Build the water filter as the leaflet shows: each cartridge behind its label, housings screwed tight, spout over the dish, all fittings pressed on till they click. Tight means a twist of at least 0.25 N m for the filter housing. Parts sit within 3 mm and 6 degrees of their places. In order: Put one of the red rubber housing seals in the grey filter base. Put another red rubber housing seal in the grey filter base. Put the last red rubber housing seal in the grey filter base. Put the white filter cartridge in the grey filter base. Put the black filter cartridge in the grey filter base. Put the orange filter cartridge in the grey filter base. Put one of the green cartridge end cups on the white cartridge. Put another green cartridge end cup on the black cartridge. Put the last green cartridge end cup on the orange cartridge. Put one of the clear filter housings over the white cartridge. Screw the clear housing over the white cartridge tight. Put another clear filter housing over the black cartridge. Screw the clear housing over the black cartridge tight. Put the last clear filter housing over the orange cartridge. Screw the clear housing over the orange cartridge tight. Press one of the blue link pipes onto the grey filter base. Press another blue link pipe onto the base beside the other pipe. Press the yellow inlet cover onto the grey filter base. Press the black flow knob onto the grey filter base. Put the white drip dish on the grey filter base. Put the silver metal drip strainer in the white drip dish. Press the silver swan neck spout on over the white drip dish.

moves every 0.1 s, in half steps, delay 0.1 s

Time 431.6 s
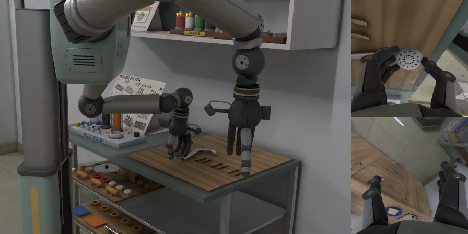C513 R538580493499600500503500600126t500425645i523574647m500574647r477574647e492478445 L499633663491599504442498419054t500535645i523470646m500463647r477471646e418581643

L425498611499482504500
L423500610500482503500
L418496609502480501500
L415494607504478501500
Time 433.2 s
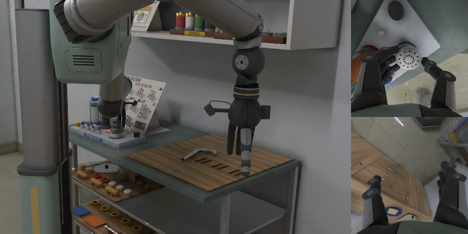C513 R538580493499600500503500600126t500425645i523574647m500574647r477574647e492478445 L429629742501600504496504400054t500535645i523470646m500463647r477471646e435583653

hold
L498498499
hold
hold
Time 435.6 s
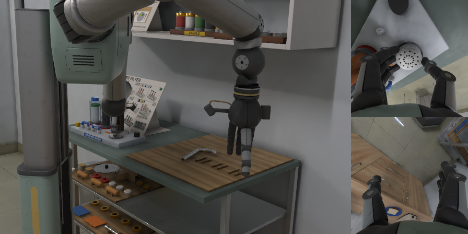C513 R538580493499600500503500600126t500425645i523574647m500574647r477574647e492478445 L428634743501600503497503400054t500535645i523470646m500463647r477471646e438582655

Lt500493499i500502500m500508499r500502500
Lt500499500i500501500m500501500r500501500
Lt500501500i500499500m500499500r500499500
hold
Lt500501500i500499500m500499500r500498500
Lt500501500i500499500m500499500
Lt500505500i500495500m500496500r500495500
Lt500509500i500488500m500492500r500489500
Lt500509500m500492500r500488500
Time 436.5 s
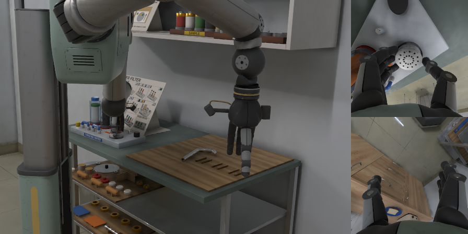C513 R538580493499600500503500600126t500425645i523574647m500574647r477574647e492478445 L428634743501600503497503400061t500539645i523466646m500459647r477467646e438582655

Lt500506500m500495500
Lm500499500
Lm500502500
hold
Lm500502500
hold
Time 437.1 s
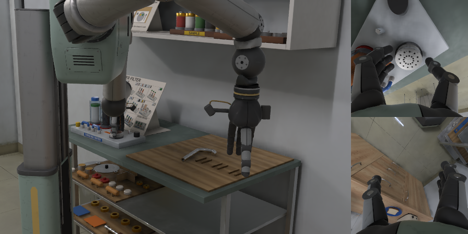C513 R538580493499600500503500600126t500425645i523574647m500574647r477574647e492478445 L428634743501600503497503400072t500546645i523457646m500455647r477457646e438582655

hold
L498482499t500497500i500504500m500503500r500503500
L502466497500498497500t500493500i500507500m500506500r500507500
L517464490500494493500t500490500i500510500m500509500r500510500
L537470480503488490500t500488500i500511500m500511500r500512500
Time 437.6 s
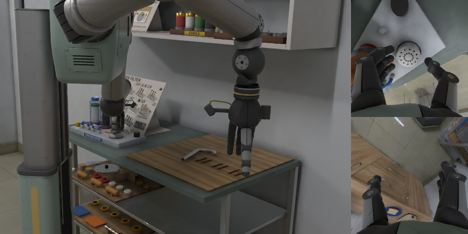C513 R538580493499600500503500600126t500425645i523574647m500574647r477574647e492478445 L429631743501600503498503400068t500544645i523460646m500458647r477459646e437582655

L566476467501480491500t500488500i500511500m500512500r500511500e500508470
L593480454499470494500t500496499i500502500m500502499r500502500e485506467
L608490447497460500500t500485497i500508499m500508499r500507499e468502472
L612498445496456505500t500498500i500501500m500502500r500502500
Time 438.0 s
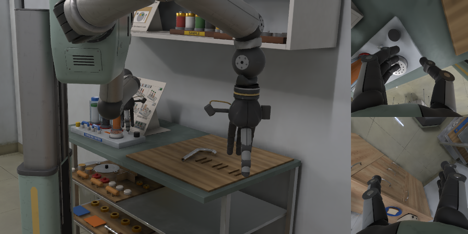C513 R538580493499600500503500600126t500425645i523574647m500574647r477574647e492478445 L446625735506600505517504402046t500532645i523470646m500468646r477470646e436584649

L614502442496454505500t500497500m500502500r500502500
L615504437499454502500t500488497i500507499m500507499r500508499
L615502437504454501500t500501500i500500501m500501500r500500501
L612500438507454500500t500503501m500501501
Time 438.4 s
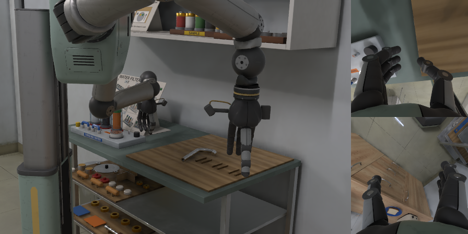C513 R538580493499600500503500600126t500425645i523574647m500574647r477574647e492478445 L471626721500600505549505413032t500523643i523475646m500474646r477475646e428583648

L611500439509454501500i500497501r500497501
L606500443509456501500m500499500
L609504446506458499500
L610508454501462496500
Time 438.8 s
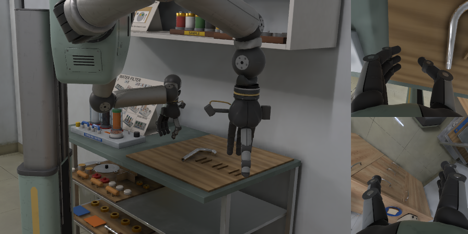C513 R538580493499600500503500600126t500425645i523574647m500574647r477574647e492478445 L495626708494599512575512435038t500528645i523473647m500473647r477473647e426579658

L601512467495468494500
L585518478487476493500
L561524485486484492500
L539524491487490493500
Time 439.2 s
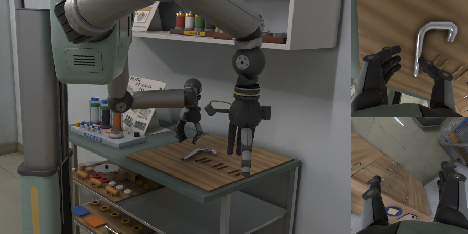C513 R539580493499600500503500600126t500425645i523574647m500574647r477574647e492478445 L514629702495600507587508451038t500529645i523473647m500473646r477473647e443580662

L518514496
hold
hold
hold
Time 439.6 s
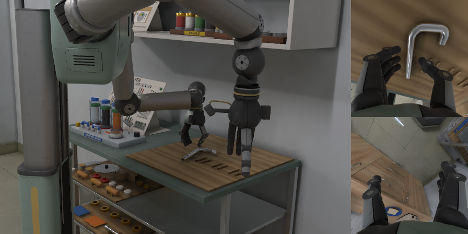C513 R538580493499600500503500600126t500425645i523574647m500574647r477574647e492478445 L519633700498600501589503455038t500529645i523473647m500473646r477473647e450582657

hold
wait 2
L498502499
L499506502
L499508502
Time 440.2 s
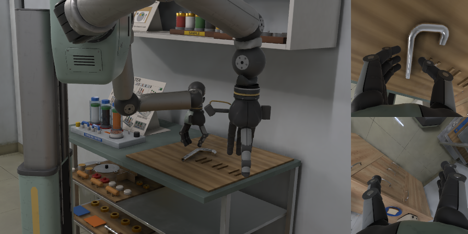C513 R538580493499600500503500600126t500425645i523574647m500574647r477574647e492478445 L519633700498600501589503455038t500529645i523473647m500473646r477473647e450582657

L499510502
L499510502
L500508500
L498510499
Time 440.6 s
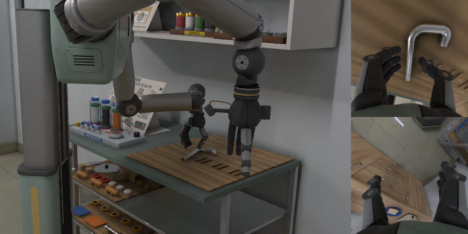C513 R538580493499600500503500600126t500425645i523574647m500574647r477574647e492478445 L520635701498600501589503455038t500529645i523473647m500473646r477473647e452582655

L498510499
L498510499
L499508502
L497508500
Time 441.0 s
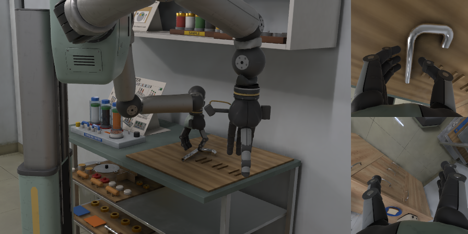C513 R538580493499600500503500600126t500425645i523574647m500574647r477574647e492478445 L520638700498600501589503455038t500529645i523473647m500473646r477473647e453583653

L497510500
L498510499
L498510499
L497510500500500500500
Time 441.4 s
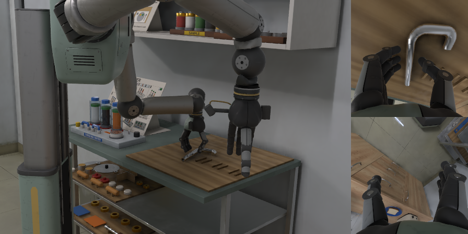C513 R538580493499600500503500600126t500425645i523574647m500574647r477574647e492478445 L520640700498600501589503455038t500529645i523473647m500473646r477473647e454583651

L497508500
L500508500
L500510500
L498508499
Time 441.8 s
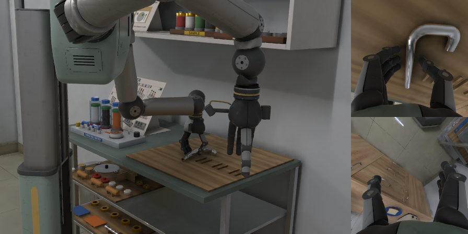C513 R538580493499600500503500600126t500425645i523574647m500574647r477574647e492478445 L520642700498600501589503455038t500529645i523473647m500473646r477473647e455583649

L497498500
hold
hold
hold
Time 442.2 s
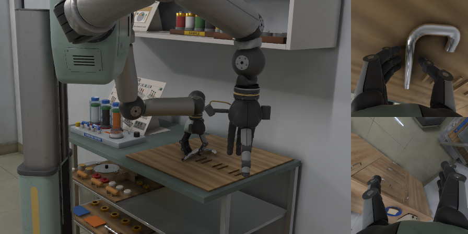C513 R538580493499600500503500600126t500425645i523574647m500574647r477574647e492478445 L520643700498600501589502455038t500529645i523473647m500473646r477473647e456583649

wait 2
Lt500498500i500502500m500501500r500503500
Lt500495500i500506500m500504500r500506500
hold
Lt500495500i500506500m500504500r500506500
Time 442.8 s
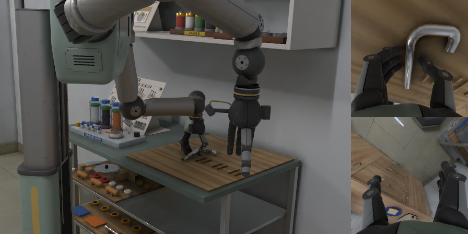C513 R538580493499600500503500600126t500425645i523574647m500574647r477574647e492478445 L520643700498600501589503455036t500528645i523475647m500474646r477476647e456583649

Lt500495500i500506500m500504500r500506500
Lt500495500i500506500m500504500r500506500
Lt500495500i500506500m500504500r500506500
Lt500495500i500506499m500504500r500506499
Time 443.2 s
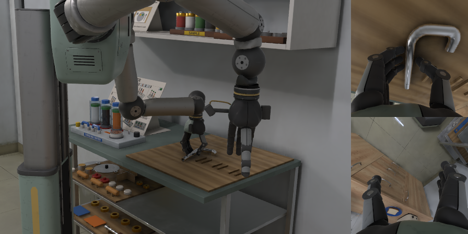C513 R538580493499600500503500600126t500425645i523574647m500574647r477574647e492478445 L520643700498600501589503455026t500522645i523482647m500479646r477482647e456583649

Lt500495500i500506499m500504500r500506499
Lt500498500i500506500m500504500r500506500
L497500500t500501500i500501500m500504500r500501500
Li500499500m500504501
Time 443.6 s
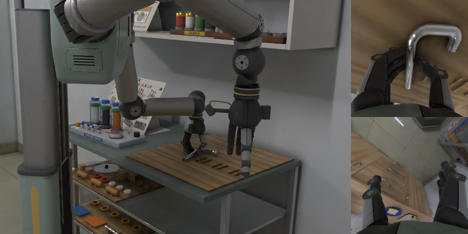C513 R538580493499600500503500600126t500425645i523574647m500574647r477574647e492478445 L520643700498600501589503455019t500519645i523486647m500482646r477487647e456583649

Li500499499m500504500r500499499
Lm500505500
Lt500499500m500506500
Lt500495498i500503499m500502499r500503499
Lt500487495i500507498m500506497r500507498
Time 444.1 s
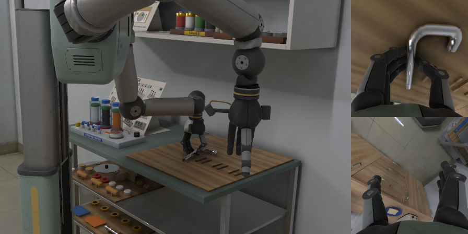C513 R538580493499600500503500600126t500425645i523574647m500574647r477574647e492478445 L520643700498600501589503455014t500520645i523486646m500488647r477487646e456583649

Lt500480491i500510496m500510495r500511496
Lt500479491i500510496m500511495r500511496
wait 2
L498482503
L495464506
L488454523506500502500
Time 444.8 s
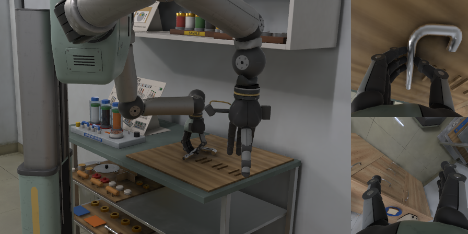C513 R538580493499600500503500600126t500425645i523574647m500574647r477574647e492478445 L520642700497600501589503455012t500518644i523488646m500488646r477488646e455583650

L480450545515498503500
L468446568527496507500
L455442586539496511500
L445448596546496508500
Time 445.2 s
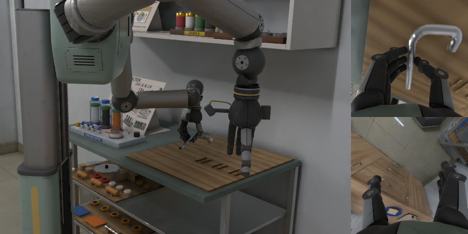C513 R538580493499600500503500600126t500425645i523574647m500574647r477574647e492478445 L515631710494599513590511457012t500518644i523488646m500488646r477488646e447580663

L440454600549500501500
L444462598546506491500
L446468594542510483500e468542405
L447478580534512480500e495560350
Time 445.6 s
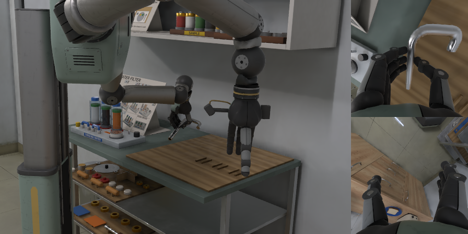C513 R538579494499600500503500600126t500425645i523574647m500574647r477574647e492478445 L503620735496587549589525463012t500518644i523488646m500488646r477488646e433575672

L450484565529512481500e524552342
L455488552523512482500e544532364
L457492545520512482500e552518392
L459492539517514480500e550508420
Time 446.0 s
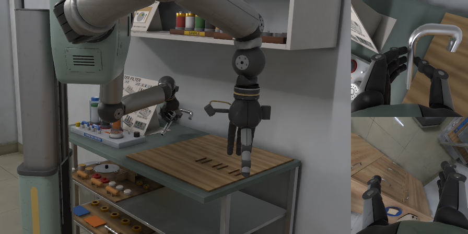C513 R538580493499600500503500600126t500425645i523574647m500574647r477574647e492478445 L493616749512576564589520459012t500518644i523488646m500488646r477488646e437585642

L460492535517514480500e546504447
L456490530515514479500
L452488525515514476500
L443484518516516472500
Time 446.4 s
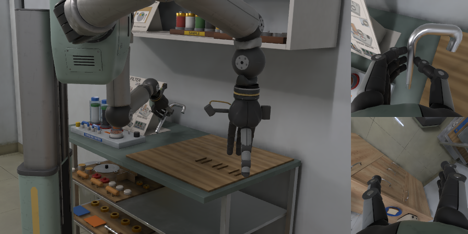C513 R538580493499600500503500600126t500425645i523574647m500574647r477574647e492478445 L485613758529565570587512453012t500518644i523488646m500488646r477488646e446586630

L431480509516516467500
L415472498517518463500
L399468489522518459500
L385472485528518458500
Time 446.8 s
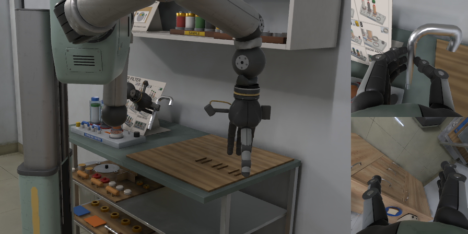C513 R538580493499600500503500600126t500425645i523574647m500574647r477574647e492478445 L473609760548549573583500445012t500518644i523488646m500488646r477488646e442586632

L380482485534516463500
L393498491538512471500
L415512498537508480500
L439522503528502488500
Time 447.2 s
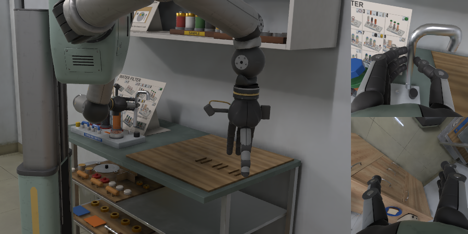C513 R538580493499600500503500600126t500425645i523574647m500574647r477574647e492478445 L447605757566512574575495434012t500518644i523488646m500488646r477488646e424584635

L459528505517498493500
L480520503510500497500
L493508500503500500500
hold
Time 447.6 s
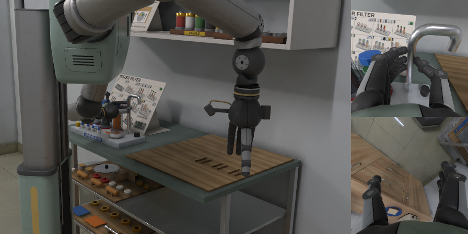C513 R538580493499600500503500600126t500425645i523574647m500574647r477574647e492478446 L440609758567500574574500433012t500518644i523488646m500488646r477488646e417581640

hold
Lt500482492i500510496r500511495
hold
hold
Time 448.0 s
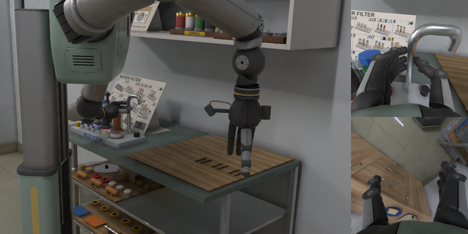C513 R538580493499600500503500600126t500425645i523574647m500574647r477574647e492478446 L440609757567500575575500433012t500518644i523488646m500488646r477488646e417581640

L499500502
L502502501
L503506500500502500500
L500508500
L497508500
